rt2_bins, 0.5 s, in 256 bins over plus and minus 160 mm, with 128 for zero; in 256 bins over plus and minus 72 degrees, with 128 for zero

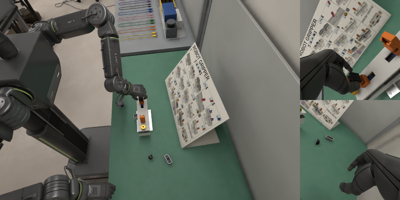R 358 -442 202, 0 0 -100, 100 1 0, 19, tips 13 17 104, 13 62 105, 5 37 62, -9 34 55, -18 32 50. L 500 -17 171, -1 24 -97, -100 -1 0, 17, tips 13 -19 105, 13 -59 106, 6 -37 55, -8 -35 49, -18 -34 44. Base. Camera 561 -533 912, -2 56 -83, 100 -7 -7

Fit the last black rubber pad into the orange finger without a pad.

0 128 128 128 128 128 128 194 128 128 128 128 128 128 128 128 128 128 128 128 128 128 128 128 128 161 128 128 128 197 128 128 128 128 128 128 127 128 132 128 128 132 129 129 131 128 128 128
